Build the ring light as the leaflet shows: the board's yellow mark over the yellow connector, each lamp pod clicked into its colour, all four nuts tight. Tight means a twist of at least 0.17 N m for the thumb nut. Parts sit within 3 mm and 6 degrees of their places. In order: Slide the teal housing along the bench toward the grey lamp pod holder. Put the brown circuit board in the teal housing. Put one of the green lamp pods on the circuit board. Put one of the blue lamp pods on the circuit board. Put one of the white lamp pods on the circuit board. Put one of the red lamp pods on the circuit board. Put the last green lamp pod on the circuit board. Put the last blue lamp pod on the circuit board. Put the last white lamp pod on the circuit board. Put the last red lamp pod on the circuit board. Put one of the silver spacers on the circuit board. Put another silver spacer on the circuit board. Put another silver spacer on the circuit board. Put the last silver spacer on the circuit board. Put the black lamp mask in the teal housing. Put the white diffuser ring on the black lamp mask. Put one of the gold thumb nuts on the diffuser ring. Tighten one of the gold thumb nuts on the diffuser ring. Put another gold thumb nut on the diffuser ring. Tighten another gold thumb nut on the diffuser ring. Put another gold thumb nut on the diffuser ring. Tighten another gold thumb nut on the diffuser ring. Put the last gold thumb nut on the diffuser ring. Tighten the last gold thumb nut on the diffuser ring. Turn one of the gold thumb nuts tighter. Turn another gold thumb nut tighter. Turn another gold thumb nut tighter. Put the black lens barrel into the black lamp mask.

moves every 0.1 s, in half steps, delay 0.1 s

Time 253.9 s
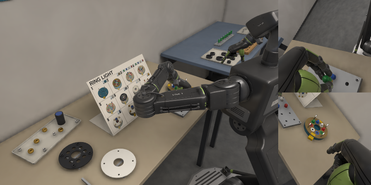C534 R641644542499600499402499522072t515488623i515605624m507544575r490540566l479539560e738617531 L560672491500600499404500474008t516465624i524443625m506441625r489458556l478458551e506628422

L514498582502466501500
L515498584503466499500e506496561
L515496584501466498500
L514496582502466501500
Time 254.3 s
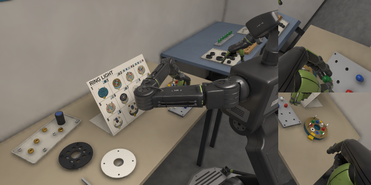C534 R641645542499600499402499522072t515488623i515605624m507544575r490540566l479539560e738617531 L563672507501600499412500453008t516465624i524443625m506441625r489458556l478458551e507628432

L514498582502466501500
L514498582502466501500
L515498581502466501500
L515496581503466499500
